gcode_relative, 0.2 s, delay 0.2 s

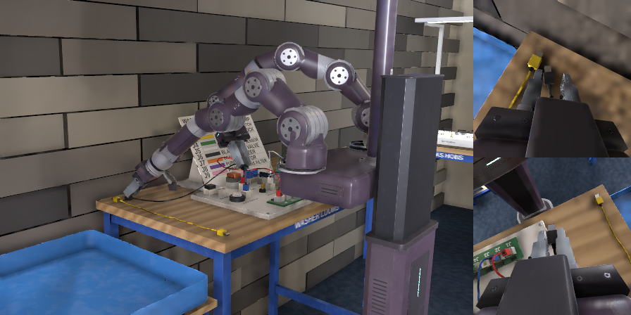R 329 104 153, -63 17 -76, 26 96 0, 17. L 712 241 17, 68 21 -70, 30 -95 0, 32. Base. Camera -642 1269 479, 64 -74 -20, -76 -65 1

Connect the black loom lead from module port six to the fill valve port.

T1 G91 G1 X0.0 Y0.0 Z0.0 A0.0 B0.0 C0.0 S0.0
T2 G91 G1 X0.9 Y-0.1 Z-3.2
